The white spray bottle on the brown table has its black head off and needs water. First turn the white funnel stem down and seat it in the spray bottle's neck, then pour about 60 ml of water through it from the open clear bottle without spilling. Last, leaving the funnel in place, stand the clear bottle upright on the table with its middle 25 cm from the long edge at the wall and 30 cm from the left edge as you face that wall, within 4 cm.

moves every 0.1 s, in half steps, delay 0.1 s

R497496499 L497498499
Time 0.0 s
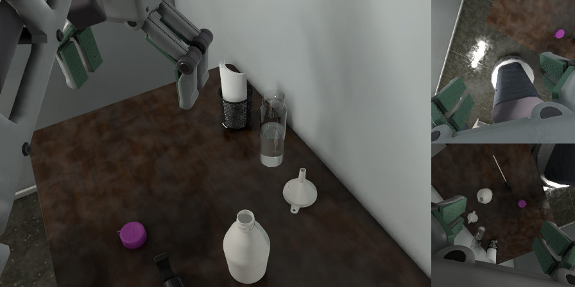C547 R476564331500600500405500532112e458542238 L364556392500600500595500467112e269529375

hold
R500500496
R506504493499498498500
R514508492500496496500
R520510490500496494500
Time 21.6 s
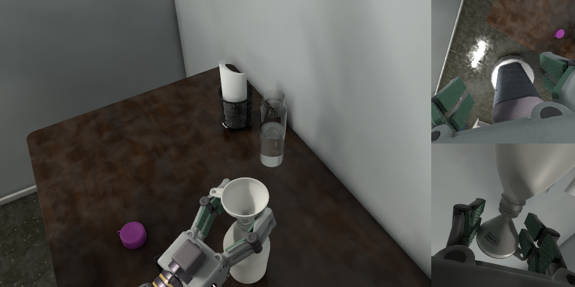C547 R502631337567475569428500570068e462577223 L364556392500600500595500467112e270530375

R498506501
R497504499
R497502497
R497500497
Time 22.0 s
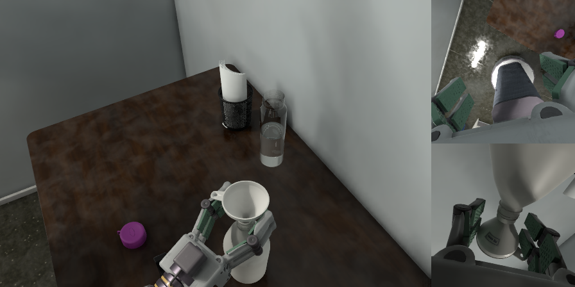C547 R503634338567475569428500570068e463578225 L364556392500600500595500467112e270530375

R497500497
R497500499
R496500500
hold
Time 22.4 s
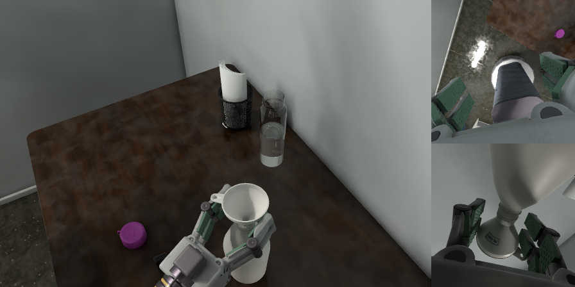C547 R502634337567475569428500570068e463578225 L364556392500600500595500467112e270530375

R497496499
hold
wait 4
R497496499500500500505
R497496499501500497500
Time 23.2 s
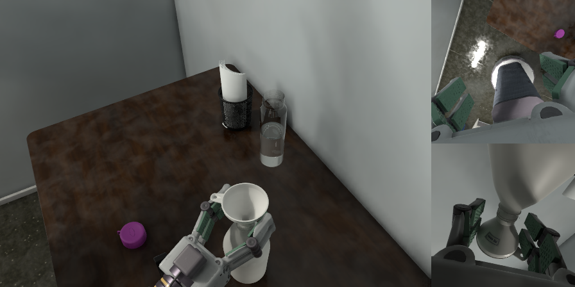C547 R502634337567475569428500570068e463578225 L364556392500600500595500467112e270530375

hold
R497496499500500500500
R497496499500500500509
hold
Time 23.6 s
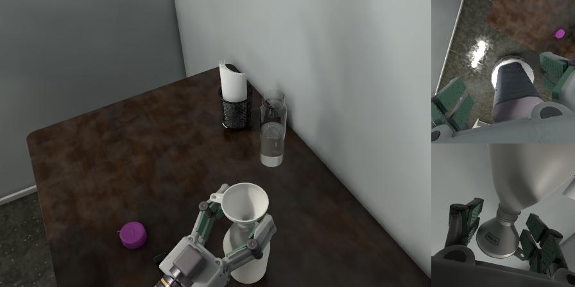C547 R502634337567474569428500570075e463578225 L364557392500600500595500467112e270530375

R497496499500500500517
hold
hold
hold
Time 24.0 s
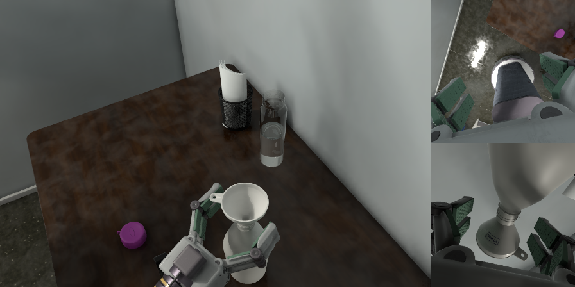C547 R502634337567474569428500570097e463578225 L364556392500600500595500467112e270530375

R497496499500500500515
hold
hold
hold
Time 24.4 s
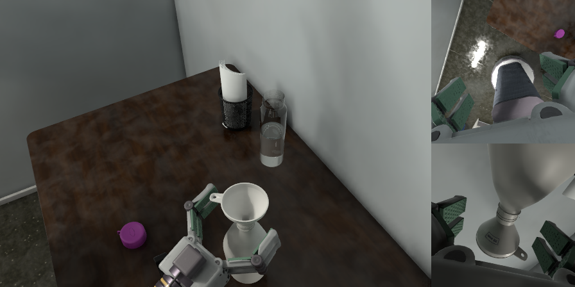C547 R502634337567474569428500570112e463578225 L364556392500600500595500467112e270530375

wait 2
R497494499
R497490499
R497482497
R495474498
R492468497
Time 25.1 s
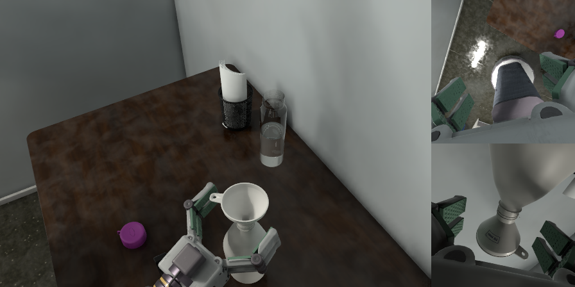C547 R502633337567474569428500570112e462577224 L364557392500600500595500467112e270530375

R490464495
R488460496
R488454496
R487450499499500498500
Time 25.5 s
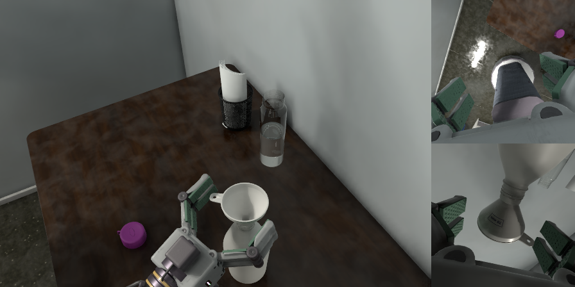C547 R501626337567475569428500570112e460575221 L364556392500600500595500467112e270530375

R486452501497502497500
R486454503493504494500
R484458504490504491500
R484460504486506486500
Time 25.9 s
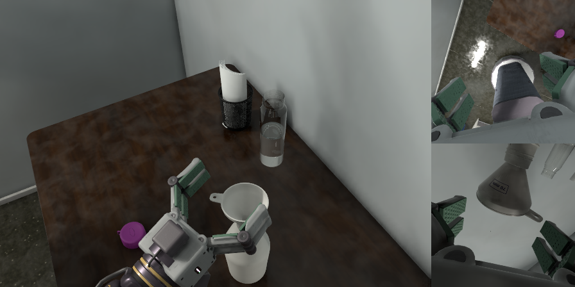C547 R498616337568475569430504571112e457571215 L364556392500600500595500467112e270530375

R483464505481508484500
R483466507478510483500
R484468508476510482500
R484472513473510481500
